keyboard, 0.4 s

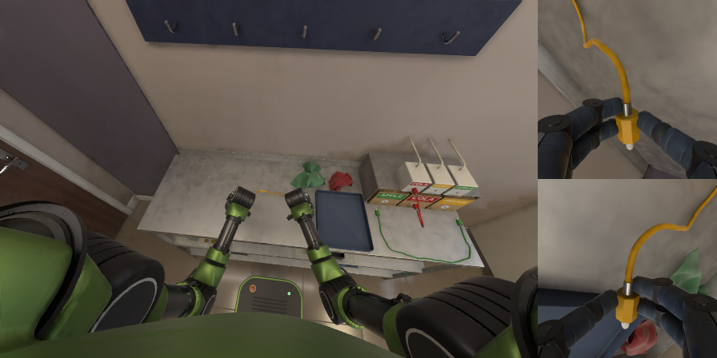R 179 851 387, 16 85 50, -50 -37 78, 12, tips 0 -16 144, 12 12 146, -12 14 147. L -154 804 424, -3 75 66, -69 46 -56, 11, tips 0 16 144, 12 -11 146, -12 -13 146. Base. Camera 950, 0 83 56, 100 0 0

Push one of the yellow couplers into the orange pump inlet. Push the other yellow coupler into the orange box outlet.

R> d10 r35 s18 k2 q15 l5 x11 L> d8 r23 s21 k4 e14 j7 x11 thumb 0 9 6 index 0 -7 4 middle 0 -6 3
